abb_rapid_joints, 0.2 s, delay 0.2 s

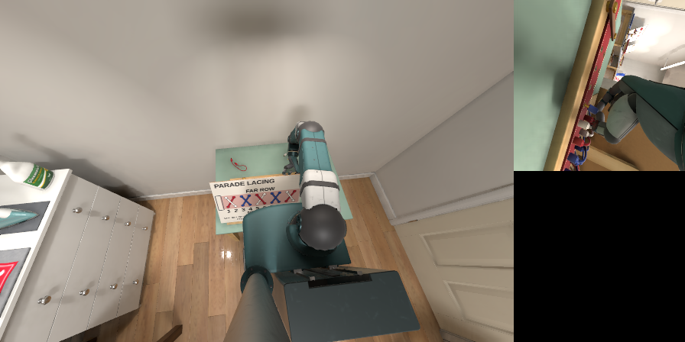R joints 12 93 58 94 111, 396 -42 46, -51 68 -53, -80 -60 1, 0, tips 13 36 105, 19 49 108, 6 45 63. Torso joints 833. Base. Head -6 63. Camera -1 168 965, 45 -5 -89, -10 -100 0
MoveAbsJ [11.6,93.1,58.2,94.0,110.8], vmax, fine, tool0;
g_MoveTo 0.0;
Set_thumb [13.2,36.1,105.4];
Set_index [19.3,49.4,108.0];
Set_middle [6.4,44.8,62.9];
Set_torso [833.5];
Set_base [0.0,0.0,0.0];
Set_head [-5.6,63.1];

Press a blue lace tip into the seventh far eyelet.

MoveAbsJ [11.6,92.4,58.8,94.3,110.5], vmax, fine, tool0;
g_MoveTo 0.2;
Set_thumb [18.3,42.4,103.1];
Set_index [21.3,41.0,102.5];
Set_middle [6.4,45.6,63.3];
Set_base [0.1,0.0,0.0];
